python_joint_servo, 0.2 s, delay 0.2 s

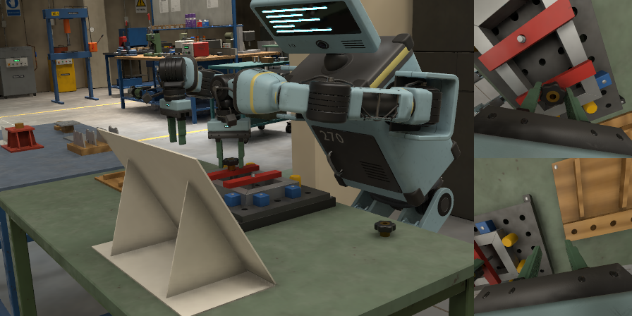R joints 133 48 -83 96 98 -103 49, 538 -270 145, 0 0 -100, 1 -100 0, 46. L joints 132 5 -87 84 98 -94 127, 498 -45 103, 0 0 -100, 74 -67 0, 44. Torso joints 304. Base. Camera 1335 1242 465, -54 -81 -22, -83 56 -5
right.servo_j([2.313, 0.834, -1.442, 1.682, 1.705, -1.800, 0.862])
right.gripper.move(0.046)
left.servo_j([2.296, 0.086, -1.525, 1.463, 1.703, -1.640, 2.220])
left.gripper.move(0.044)
torso.move(0.304)
base.move(0.000, 0.000, 0.000)

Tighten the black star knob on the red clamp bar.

right.servo_j([2.305, 0.836, -1.445, 1.686, 1.701, -1.794, 0.863])
left.servo_j([2.269, 0.084, -1.505, 1.465, 1.678, -1.657, 1.361])
left.gripper.move(0.035)
torso.move(0.308)
